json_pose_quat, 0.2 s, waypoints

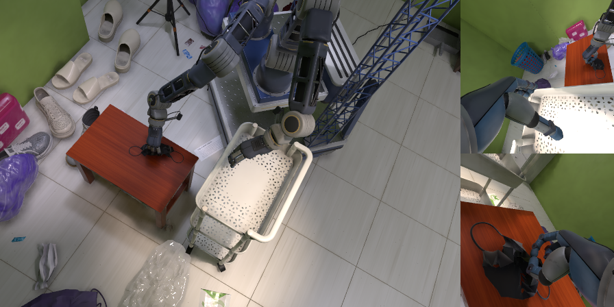R 681 230 399, 6 13 -99, 40 90 14, 0, tips 14 29 90, 19 39 91, 5 38 54, -8 36 48. L 451 482 791, 0 0 -100, -100 0 0, 81, tips 13 10 103, 18 -89 104, 3 -89 105, -11 -90 102. Camera 794 878 1842, -25 -35 -90, -95 28 16
{"right": {"position": [0.681, 0.230, 0.399], "rotation": [0.013, 0.208, 0.976, 0.069], "gripper": 0.000, "thumb": [0.014, 0.029, 0.090], "index": [0.019, 0.039, 0.091], "middle": [0.005, 0.038, 0.054], "ring": [-0.008, 0.036, 0.048]}, "left": {"position": [0.451, 0.482, 0.791], "rotation": [0.001, 0.707, -0.707, 0.000], "gripper": 0.081, "thumb": [0.013, 0.010, 0.103], "index": [0.018, -0.089, 0.104], "middle": [0.003, -0.089, 0.105], "ring": [-0.011, -0.090, 0.102]}}

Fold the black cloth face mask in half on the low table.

{"right": {"position": [0.680, 0.225, 0.397], "rotation": [0.016, 0.204, 0.976, 0.078], "thumb": [0.015, 0.033, 0.088], "index": [0.017, 0.036, 0.088]}}
